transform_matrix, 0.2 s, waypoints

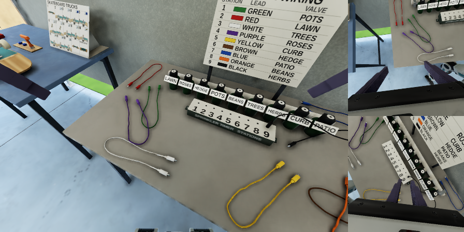R 426 -365 268, 31 15 -94, 43 -90 0, 31. L 427 368 278, 31 -15 -94, -43 -90 0, 128. Base. Head 0 50. Camera 147 0 494, 64 0 -76, 0 -100 0
right matrix: 0.847 0.434 0.307 0.426 0.408 -0.901 0.147 -0.365 0.341 0.001 -0.940 0.268; gripper: 0.031
left matrix: 0.847 -0.434 0.306 0.427 -0.408 -0.901 -0.149 0.368 0.340 0.001 -0.940 0.278; gripper: 0.128
base: 0.000 0.000 0.000
head: 0.002 0.870

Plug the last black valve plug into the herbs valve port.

right matrix: 0.863 0.410 0.295 0.426 0.389 -0.912 0.131 -0.368 0.322 0.002 -0.947 0.266
left matrix: 0.848 -0.433 0.305 0.426 -0.405 -0.901 -0.153 0.369 0.341 0.006 -0.940 0.278
head: 0.005 0.868
